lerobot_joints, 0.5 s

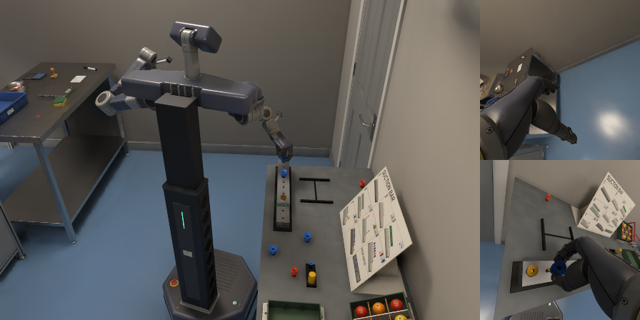R joints -59 86 122 118 -106 -41 64, 303 -309 969, 0 1 -100, -27 -96 -1, 23, tips 15 27 124, 23 64 126, 6 65 125, -10 43 56, -22 42 51. L joints 85 76 -60 109 56 -98 43, 425 451 1184, 0 -1 -100, -82 -57 0, 96, tips 15 12 123, 21 -106 124, 4 -106 125, -13 -107 122, -28 -104 102. Torso joints 691. Base. Camera -1230 -694 2023, 77 31 -56, 36 -93 -2
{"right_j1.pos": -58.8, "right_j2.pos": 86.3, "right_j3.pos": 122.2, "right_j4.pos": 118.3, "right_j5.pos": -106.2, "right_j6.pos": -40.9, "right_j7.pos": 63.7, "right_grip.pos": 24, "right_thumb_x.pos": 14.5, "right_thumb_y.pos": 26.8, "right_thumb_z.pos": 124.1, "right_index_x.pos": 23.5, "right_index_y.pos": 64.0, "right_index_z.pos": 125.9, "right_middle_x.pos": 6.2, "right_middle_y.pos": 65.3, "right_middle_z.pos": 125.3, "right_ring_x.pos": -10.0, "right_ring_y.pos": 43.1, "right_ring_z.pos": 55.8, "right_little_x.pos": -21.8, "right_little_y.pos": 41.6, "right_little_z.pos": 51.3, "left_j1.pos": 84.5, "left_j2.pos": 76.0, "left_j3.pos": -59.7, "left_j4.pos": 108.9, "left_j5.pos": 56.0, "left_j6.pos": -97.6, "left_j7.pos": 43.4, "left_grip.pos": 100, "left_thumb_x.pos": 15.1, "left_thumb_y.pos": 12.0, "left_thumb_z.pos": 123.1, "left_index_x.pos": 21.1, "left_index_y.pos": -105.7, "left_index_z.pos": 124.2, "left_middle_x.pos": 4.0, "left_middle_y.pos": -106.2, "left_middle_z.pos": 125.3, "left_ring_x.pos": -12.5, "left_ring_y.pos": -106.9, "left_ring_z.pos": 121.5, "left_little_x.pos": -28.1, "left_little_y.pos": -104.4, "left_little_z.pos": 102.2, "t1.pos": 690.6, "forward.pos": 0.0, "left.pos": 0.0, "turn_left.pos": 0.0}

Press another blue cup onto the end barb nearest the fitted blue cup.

{"right_j1.pos": -60.3, "right_j2.pos": 82.3, "right_j3.pos": 125.4, "right_j4.pos": 116.4, "right_j5.pos": -103.1, "right_j6.pos": -38.4, "right_j7.pos": 67.2, "right_grip.pos": 8, "right_thumb_x.pos": 15.4, "right_thumb_y.pos": 38.8, "right_thumb_z.pos": 121.2, "right_index_x.pos": 22.6, "right_index_y.pos": 58.0, "right_index_z.pos": 124.3, "right_middle_x.pos": 6.0, "right_middle_y.pos": 59.4, "right_middle_z.pos": 123.2, "right_ring_x.pos": -10.2, "right_ring_y.pos": 43.4, "right_ring_z.pos": 55.6, "right_little_x.pos": -21.4, "right_little_y.pos": 41.6, "right_little_z.pos": 51.2, "left_j1.pos": 84.5, "left_j2.pos": 76.0, "left_j3.pos": -59.7, "left_j4.pos": 108.9, "left_j5.pos": 56.0, "left_j6.pos": -97.6, "left_j7.pos": 43.5, "left_grip.pos": 100, "left_thumb_x.pos": 15.1, "left_thumb_y.pos": 12.0, "left_thumb_z.pos": 123.1, "left_index_x.pos": 21.1, "left_index_y.pos": -105.7, "left_index_z.pos": 124.2, "left_middle_x.pos": 4.0, "left_middle_y.pos": -106.2, "left_middle_z.pos": 125.3, "left_ring_x.pos": -12.5, "left_ring_y.pos": -106.9, "left_ring_z.pos": 121.5, "left_little_x.pos": -28.1, "left_little_y.pos": -104.4, "left_little_z.pos": 102.2, "t1.pos": 690.6, "forward.pos": 0.0, "left.pos": 0.0, "turn_left.pos": 0.0}
